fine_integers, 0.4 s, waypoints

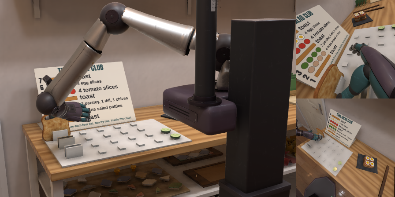R 541 373 119, 82 5 -57, 6 -100 0, 96, tips 15 -29 113, 21 122 114, 4 123 115, -13 123 111, -29 120 90. Base. Camera -831 708 529, 87 -44 -24, -45 -89 -1
54095,37285,11894,-27581,-867,-14481,9600,1495,-2898,11344,2106,12247,11352,411,12281,11492,-1258,12332,11086,-2901,11963,8962,0,0,0

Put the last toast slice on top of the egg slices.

53505,40747,10085,-27233,-48,-15636,9600,1498,-2978,11272,2116,12225,11318,411,12283,11511,-1235,12373,11038,-2900,11953,8972,-10,14,1
